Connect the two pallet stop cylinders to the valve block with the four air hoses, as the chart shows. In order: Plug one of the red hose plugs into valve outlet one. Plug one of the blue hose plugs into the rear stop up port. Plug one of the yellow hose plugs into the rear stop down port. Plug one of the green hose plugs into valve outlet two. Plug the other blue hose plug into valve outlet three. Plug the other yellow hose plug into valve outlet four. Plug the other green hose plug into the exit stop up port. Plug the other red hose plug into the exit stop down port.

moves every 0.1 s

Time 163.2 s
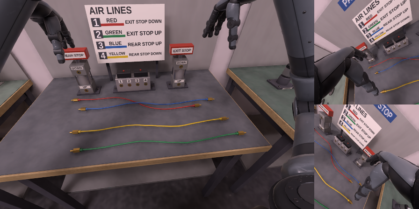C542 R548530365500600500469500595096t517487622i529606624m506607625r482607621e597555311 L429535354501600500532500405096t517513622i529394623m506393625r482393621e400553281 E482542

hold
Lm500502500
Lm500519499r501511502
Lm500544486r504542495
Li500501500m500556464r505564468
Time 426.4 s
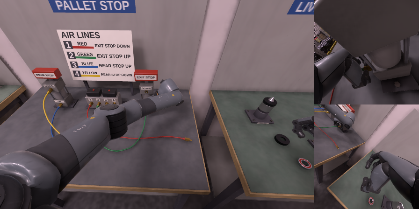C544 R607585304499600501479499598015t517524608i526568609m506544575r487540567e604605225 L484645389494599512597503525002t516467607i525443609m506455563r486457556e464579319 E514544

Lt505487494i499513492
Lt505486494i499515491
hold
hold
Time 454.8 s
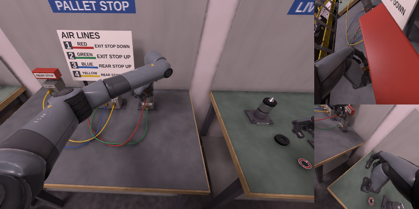C544 R607585304499600501479499598015t517524608i526568609m506544575r487540567e604605224 L484618387527596509592471527004t517469606i525442609m506454563r486457557e437568323 E514544

L500500501
L500500501
L500500501
L500499502
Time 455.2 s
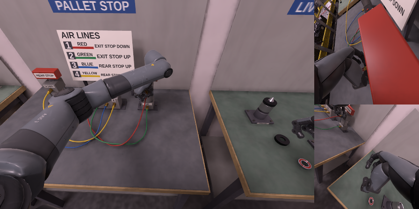C544 R607585304499600501479499598015t517524608i526568609m506544575r487540567e604605224 L484618388527596509592471527004t517469606i525442609m506454563r486457557e438568323 E514544

L500499502
L500500502
L500500502
L500500502
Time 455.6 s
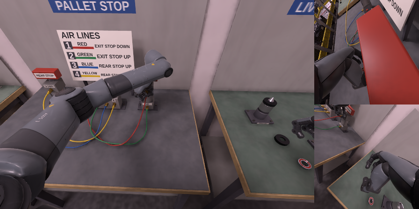C544 R607585304499600501479499598015t517524608i526568609m506544575r487540567e604605224 L485618389527596509592471527004t517468606i525442609m506454563r486457556e439568324 E514544

L500500503t502493497i499507497
L500499504t502491496i499509496m500501501
L500499504t503490496i499510495
L500499504t503489496i499512494
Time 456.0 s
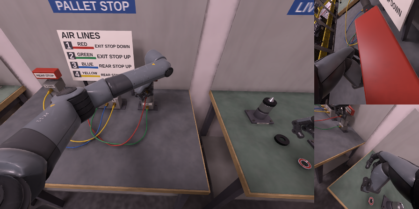C544 R607585304499600501479499598015t517524608i526568609m506544575r487540567e604605225 L485618390527596508592471527001t516467606i525442609m506455564r486457557e439567324 E514544

Lt504488495i499513493
L500498503i499514492
Lt505486494i499516491
hold
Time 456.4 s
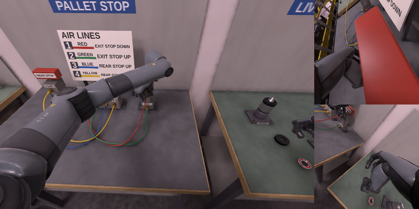C544 R607585304499600501479499598015t517524608i526568609m506544575r487540567e604605225 L485618390527596509592471527001t516466606i525442609m506455564r486457557e440567324 E514544

hold
L500499502
L500499501
L500499500499500500500
L500500499
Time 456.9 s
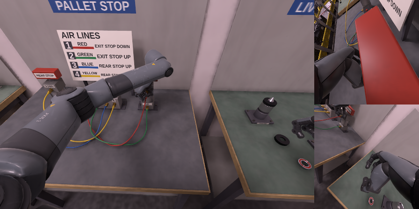C544 R607585304499600501479499598015t517524608i526568609m506544575r487540567e604605224 L485618389527596508592471527000t516466606i525442610m506455564r486457556e440567324 E514544

L500500498
L500500498t505488495i499515492
L499501499t504493497i499510494m500499499
L499502499t504495498i499508496
